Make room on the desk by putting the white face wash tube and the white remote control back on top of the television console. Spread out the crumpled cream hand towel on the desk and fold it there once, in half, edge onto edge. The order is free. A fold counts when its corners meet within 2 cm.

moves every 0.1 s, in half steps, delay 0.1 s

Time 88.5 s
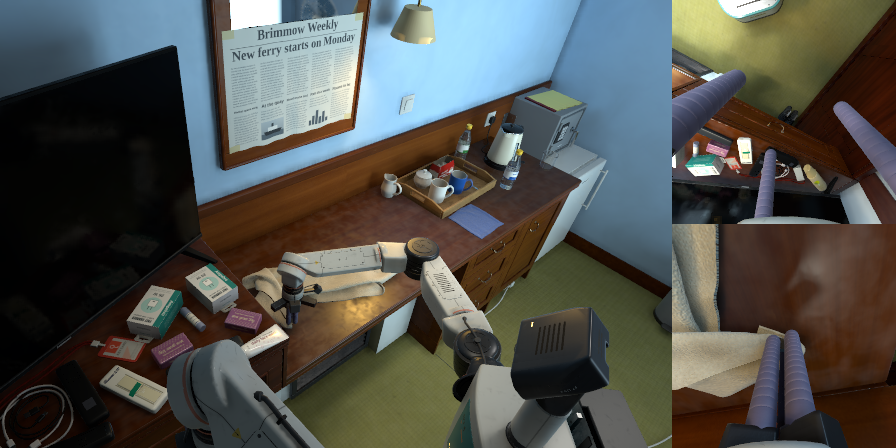C539 R487796484500600500595500469009e585725494 L470681318500600500491500400116e545645259

hold
hold
R502498498500500500533
hold
hold
hold
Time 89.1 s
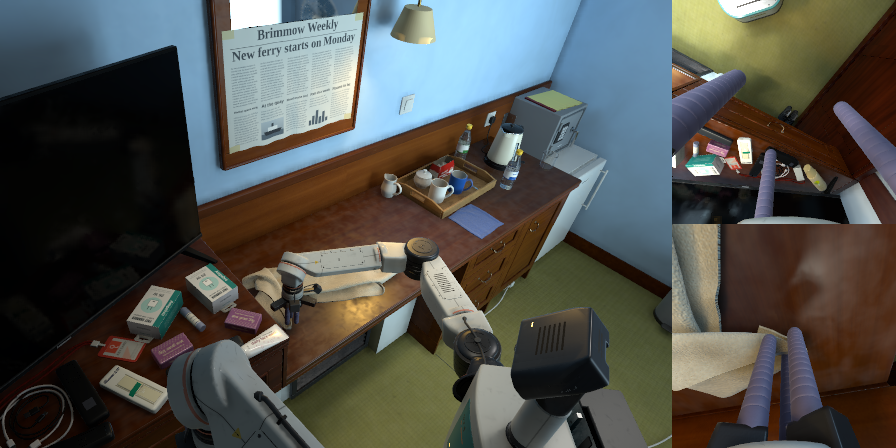C539 R487796484500600500595500469042e585725494 L470681318500600500491500400116e545645259

hold
hold
R504488497
R505472495
R512450496
R524430498
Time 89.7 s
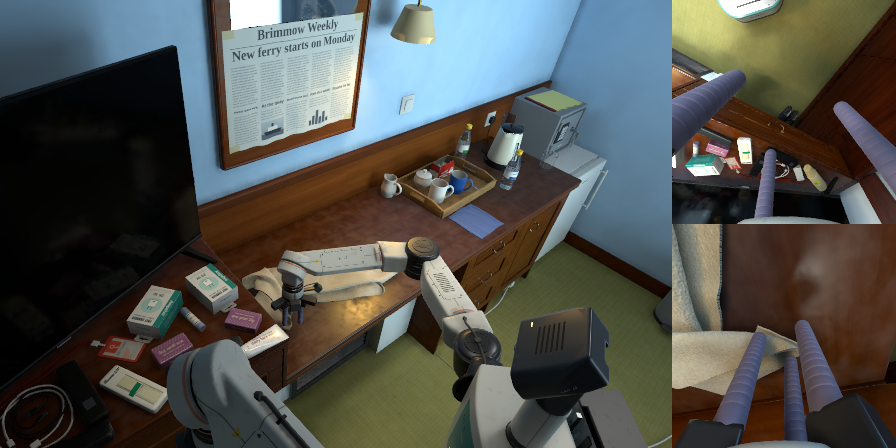C539 R488792483500600500595500469042e587724494 L470681318500600500491500400116e545645259

R533430505502494500500
R539446514500482498500
R542464522500472498500
R543478530500466500500
R548488535500464500500
